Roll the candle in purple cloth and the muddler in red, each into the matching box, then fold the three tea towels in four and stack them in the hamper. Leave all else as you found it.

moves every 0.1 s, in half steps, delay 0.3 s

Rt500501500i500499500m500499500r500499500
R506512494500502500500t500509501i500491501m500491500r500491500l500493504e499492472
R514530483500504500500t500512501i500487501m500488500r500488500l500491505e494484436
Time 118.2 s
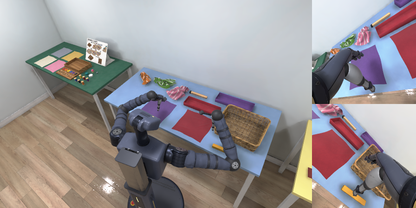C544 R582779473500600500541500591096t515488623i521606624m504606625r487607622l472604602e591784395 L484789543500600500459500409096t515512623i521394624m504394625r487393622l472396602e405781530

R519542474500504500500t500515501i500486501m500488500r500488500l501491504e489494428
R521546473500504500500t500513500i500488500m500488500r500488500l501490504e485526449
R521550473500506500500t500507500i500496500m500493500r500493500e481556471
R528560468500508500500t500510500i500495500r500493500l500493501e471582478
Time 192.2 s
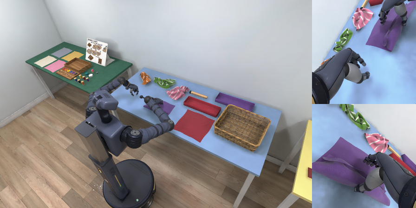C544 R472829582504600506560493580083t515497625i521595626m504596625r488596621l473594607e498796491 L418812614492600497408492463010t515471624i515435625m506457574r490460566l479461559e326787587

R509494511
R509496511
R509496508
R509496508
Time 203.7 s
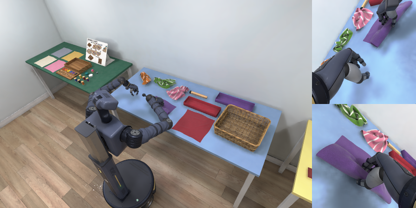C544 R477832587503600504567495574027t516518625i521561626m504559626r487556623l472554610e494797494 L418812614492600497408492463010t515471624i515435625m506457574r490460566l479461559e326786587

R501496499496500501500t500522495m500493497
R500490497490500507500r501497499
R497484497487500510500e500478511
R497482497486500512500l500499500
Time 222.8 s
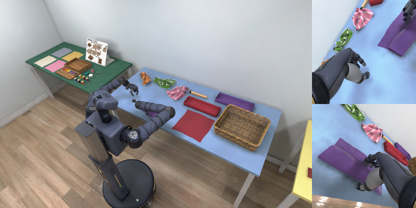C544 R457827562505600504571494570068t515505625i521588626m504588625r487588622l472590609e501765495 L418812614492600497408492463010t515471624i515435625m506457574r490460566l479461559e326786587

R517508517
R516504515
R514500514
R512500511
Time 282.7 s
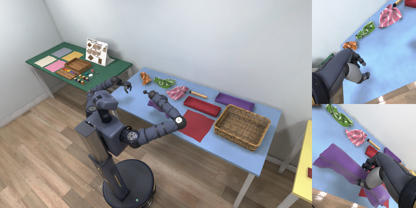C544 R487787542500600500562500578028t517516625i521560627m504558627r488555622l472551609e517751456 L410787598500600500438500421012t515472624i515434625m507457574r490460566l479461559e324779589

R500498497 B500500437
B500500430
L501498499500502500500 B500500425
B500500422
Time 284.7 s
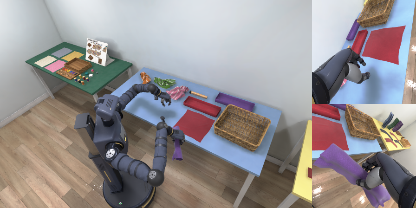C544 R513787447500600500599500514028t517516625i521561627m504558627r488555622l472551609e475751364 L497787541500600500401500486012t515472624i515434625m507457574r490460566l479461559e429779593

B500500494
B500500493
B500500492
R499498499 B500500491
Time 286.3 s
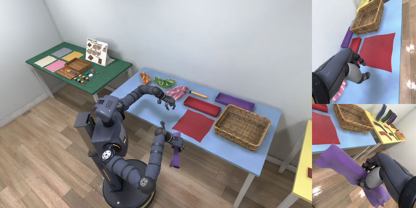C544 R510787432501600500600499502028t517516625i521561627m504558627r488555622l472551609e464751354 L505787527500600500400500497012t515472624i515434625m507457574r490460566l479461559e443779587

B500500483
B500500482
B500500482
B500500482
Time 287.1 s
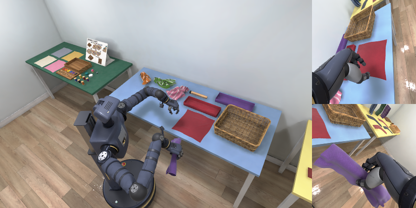C544 R506787419501600500600499492028t517516625i521560627m504558627r488555622l472551609e452751347 L511787514500600500400500508012t515472624i515434625m507457574r490460566l479461559e455779580

B500500481
B500500482
B500500482
B500500483
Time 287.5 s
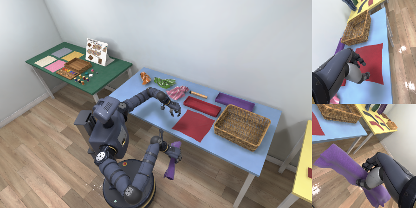C544 R504787412501600500599500487028t517516625i521560627m504558627r488555622l472551609e446751343 L514787507500600500401500513012t515472624i515434625m507457574r490460566l479461559e462779576

B500500483
B500500484
B500500484
B500500484
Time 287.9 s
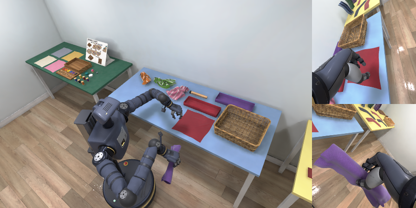C544 R501787406501600500598499481028t517516625i521560627m504558627r488555622l472551609e439751340 L516787500500600500402500518012t515472624i515434625m507457574r490460566l479461559e468779572

B500500485
B500500486
B500500487
B500500487
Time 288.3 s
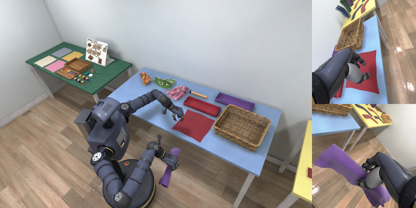C544 R498787400501600500597499477028t517516625i521561627m504558627r488555622l472551609e433751337 L518787493500600500403500523012t515472624i515434625m507457574r490460566l479461559e473779567

B500500488
B500500489
B500500490
B500500490
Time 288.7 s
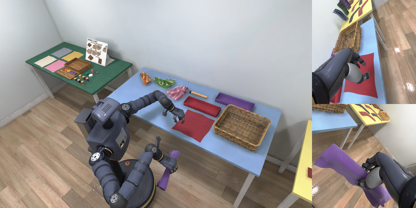C544 R496787396501600500596500473028t517516625i521560627m504558627r488555622l472551609e428751335 L519787488500600500404500527012t515472624i515434625m507457574r490460566l479461559e477779564

B500500491
B500500492
B500500494
B500500495
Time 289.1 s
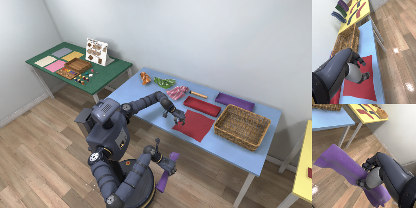C544 R494787392501600500595499470028t517516625i521560627m504558627r488555622l472551609e424751334 L520787484500600500405500530012t515472624i515434625m507457574r490460566l479461559e480779560

B500500495
B500500496
B500500497
hold
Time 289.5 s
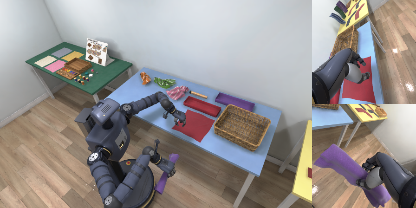C544 R492787390501600500595500468028t517516625i521560627m504558627r488555622l472551609e421751333 L520787481500600500405500531012t515472624i515434625m507457574r490460566l479461559e482779558

hold
B500500498
B500500496
B501500497
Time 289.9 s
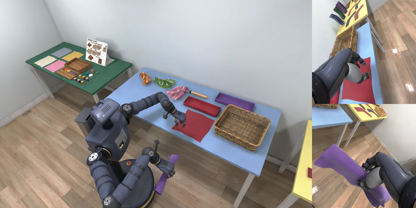C544 R492787389501600500595499467028t517516625i521560627m504558627r488555622l472551609e420751333 L520787480500600500405500532012t515472624i515434625m507457574r490460566l479461559e483779558

B507500499
B517500500
B529500500
B540500500
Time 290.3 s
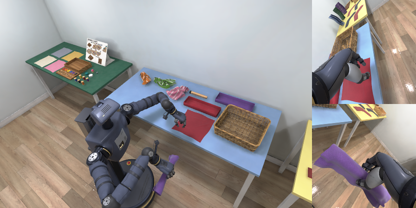C544 R491787388501600500594499467028t517516625i521560627m504558627r488555622l472551609e419751332 L520787479500600500406500533012t515472624i515434625m507457574r490460566l479461559e484779557

B549500500
B556500500
B562500500
B566500500
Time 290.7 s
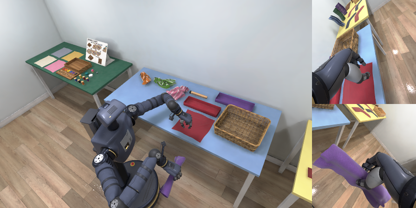C544 R504787384501600500594499467028t517516625i521560627m504558627r488555622l472551609e430751328 L533787475500600500406500533012t515472624i515434625m507457574r490460566l479461559e495779553

B567500500
B565500500
B562500500
B557500500
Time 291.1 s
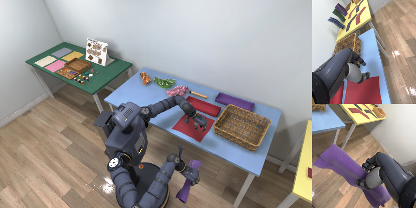C544 R530787375501600500594499467028t517516625i521560627m504558627r488555622l472551609e454751320 L559787466500600500406500533012t515472624i515434625m507457574r490460566l479461559e519779544

B549500500
B540500500
R496496501500500500500 B530500500
B519500500
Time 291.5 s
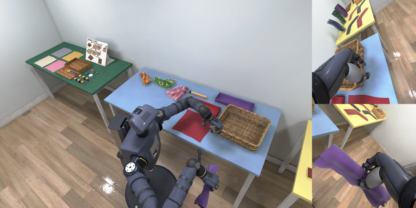C544 R555788366500600500594500467028t517516625i521560627m504558627r488555622l472551609e480751311 L584788457500600500406500533012t515472624i515434625m507457574r490460566l479461559e545779535

hold
B502500504
B501500512
B503500522
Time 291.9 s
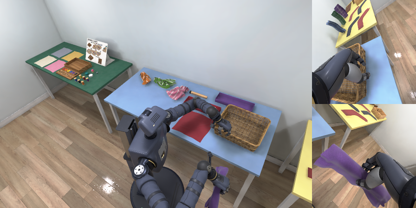C544 R566788362500600500594500467028t517516625i521560627m504558627r488555622l472551609e493751306 L595788453500600500406499533012t515472624i515434625m507457574r490460566l479461559e558779531

R504502501 B506500530
L503502503 B508500538
L500500503 B509500545
R500498503 B510500552
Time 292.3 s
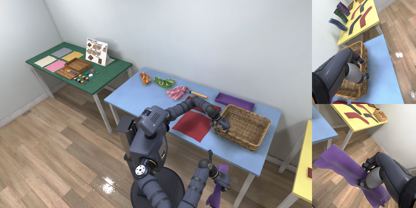C544 R569787367500600500596500471028t517516625i521561627m504558627r488555622l472551609e498751307 L594787459500600500404500529012t515472624i515434625m507457574r490460566l479461559e555779534

B511501558
L500500503 B512501565
B514501569
R499498501 B515501573
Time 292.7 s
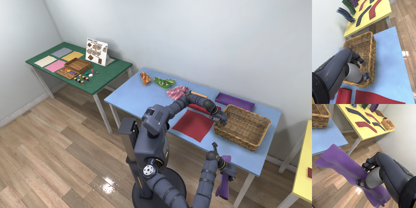C544 R582787383500600500599500484028t517516625i521561627m504558627r488555622l472551609e518751313 L593787477500600500401500515012t515472624i515434625m507457574r490460566l479461559e546779545

R499498501e497492500 B515501577
R499498501500498500500 B516501581
B517501582
B517501584
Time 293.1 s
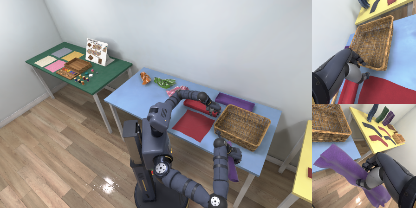C544 R596788409500600500600500506028t517516625i521561627m504558627r488555622l472551609e547751327 L587787504500600500400500494012t515472624i515434625m507457574r490460566l479461559e527779560

B516501584
Rm500493497 B516501584
B516501582
B516501580
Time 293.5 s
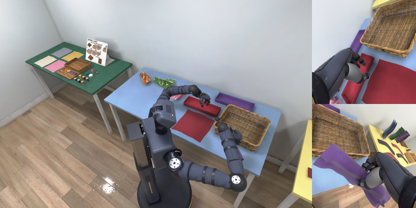C544 R605788443500600500595500531028t517516625i521561627m504558627r488555622l472551609e578750351 L574787533500600500405500470012t515472624i515434625m507457574r490460566l479461559e502779572

B515501577
B515501573
B514501568
B512501563
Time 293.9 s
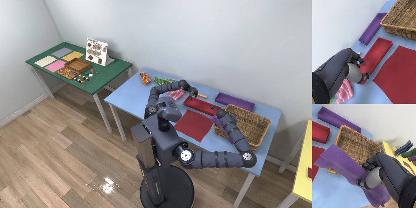C544 R606787477500600500585500553028t517516625i521561627m503558627r488555622l472551609e602750382 L554787557500600500415500448012t515472624i515434625m507457574r490460566l479461559e474779577

B511501557
B510501550
R500498497 B509501542
L501500499 B507501534
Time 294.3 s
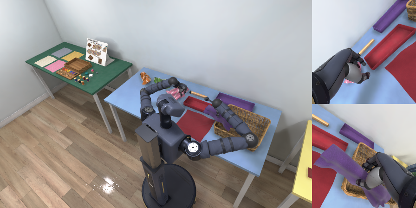C544 R600788505500600500573500569028t517516625i521561627m503558627r488555622l472551609e615750412 L533788573500600500427500432012t515472624i515434625m507457574r490460566l479461559e450779577

B505501526
B503501518
R500498497 L501498499 B502501510
R503498497500502500500 L503498497
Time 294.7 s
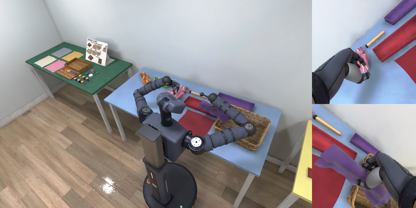C544 R594787521500600500564500577028t517516625i521561627m503558627r488555622l472551609e621750432 L519788580500600500436500423012t515472624i515434625m507457574r490460566l479461559e435779574

R503500497
hold
hold
hold
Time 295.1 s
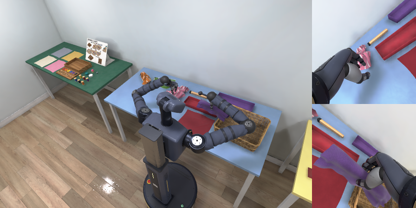C544 R593787524500600500562500578028t517516625i521561627m503558627r488555622l472551609e622750437 L517787581500600500438500422012t515472624i515434625m507457574r490460566l479461559e432779573

hold
B500500500
hold
hold
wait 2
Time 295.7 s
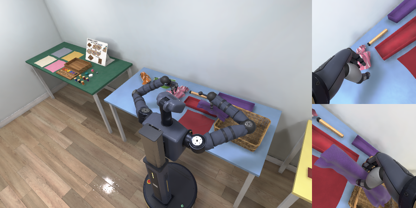C544 R593788524500600500563500578028t517516625i521561627m503558627r488555622l472551609e622750437 L517787581500600500438500422012t515472624i515434625m507457574r490460566l479461559e432779573

hold
hold
hold
hold
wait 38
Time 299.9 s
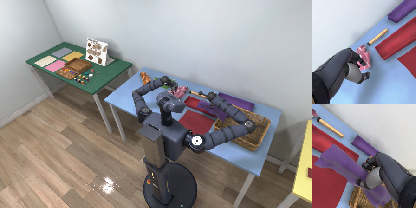C544 R593787524500600500563500578028t517516625i521561627m503558627r488555622l472551609e622750437 L517787581500600500438500422012t515472624i515434625m507457574r490460566l479461559e432779573

hold
hold
hold
hold
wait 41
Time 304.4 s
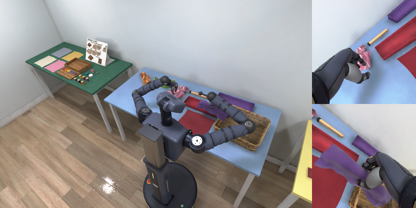C544 R593787524500600500563500578028t517516625i521561627m503558627r488555622l472551609e622750437 L517787581500600500438500422012t515472624i515434625m507457574r490460566l479461559e432779573

hold
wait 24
B506500500
B520500500
B533500500
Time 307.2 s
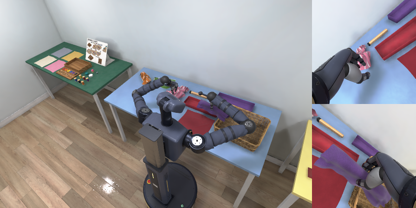C544 R593787524500600500563500578028t517516625i521561627m503558627r488555622l472551609e622750437 L517787581500600500438500422012t515472624i515434625m507457574r490460566l479461559e432779573

B538500500
B532500500
B517500500
hold
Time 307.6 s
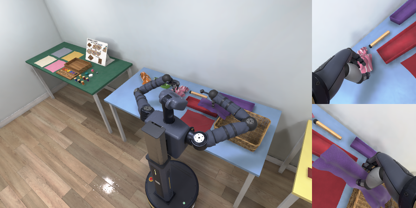C544 R598787531500600500562500578028t517516625i521561627m503558627r488555622l472551609e627750443 L522787588500600500438500422012t515472624i515434625m507457574r490460566l479461559e436779579

hold
hold
hold
hold
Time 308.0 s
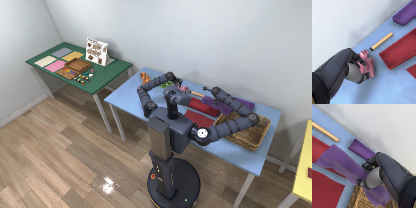C544 R603788537500600500562500578028t517516625i521561627m503558627r488555622l472551609e632750450 L527788594500600500438500422012t515472624i515434625m507457574r490460566l479461559e442779585

hold
hold
hold
hold
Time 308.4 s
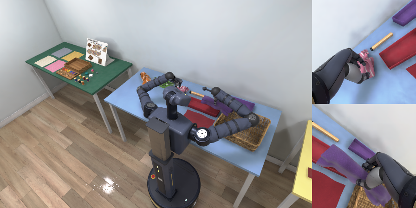C544 R603788537500600500563500578028t517516625i521561627m503558627r488555622l472551609e632750450 L527788594500600500438500422012t515472624i515434625m507457574r490460566l479461559e442779585

hold
hold
hold
hold
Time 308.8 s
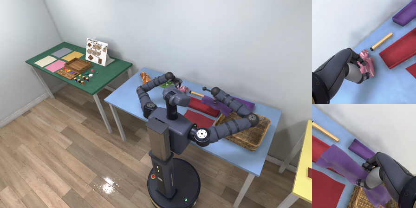C544 R603788537500600500562500578028t517516625i521561627m503558627r488555622l472551609e632750450 L527787594500600500438500422012t515472624i515434625m507457574r490460566l479461559e442779585

hold
hold
hold
hold
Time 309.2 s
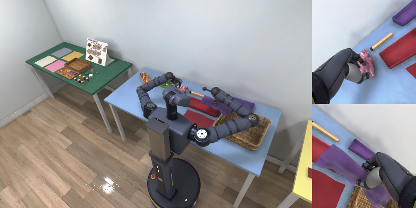C544 R603787536500600500562500578028t517516625i521561627m503558627r488555622l472551609e632750450 L527787593500600500438500422012t515472624i515434625m507457574r490460566l479461559e442779585

hold
hold
hold
hold
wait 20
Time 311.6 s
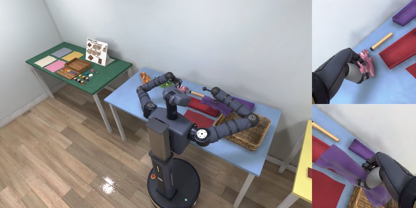C544 R603787537500600500562500578028t516516625i521561627m503558627r488555622l472551609e632750450 L527787594500600500438500422012t515472624i515434625m507457574r490460566l479461559e442779585

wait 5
Lt500501500i500498500m500500501
Lt499509502i500488502m499499512
Lt499523502i504475502m498488533
Lt500533499i507468499m497463546
Lt501530497i505476498m500446536
Li505485497m502457517
Lm502473502
